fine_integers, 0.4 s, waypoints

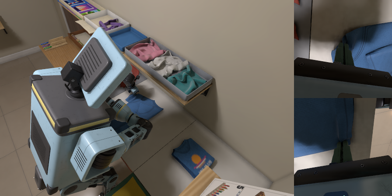R 260 143 787, 0 15 -99, -100 0 0, 4. L 555 192 802, 26 8 -96, -1 -100 -8, 2. Base. Camera 1 -578 1831, 44 49 -75, 77 -64 3
26033,14290,78682,-21493,21421,1579,367,55497,19247,80227,-30371,269,-4005,191,0,0,0

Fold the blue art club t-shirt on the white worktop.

25973,13219,79973,-20807,20755,2822,0,55463,16293,82318,-29723,278,-3891,0,-5,14,1
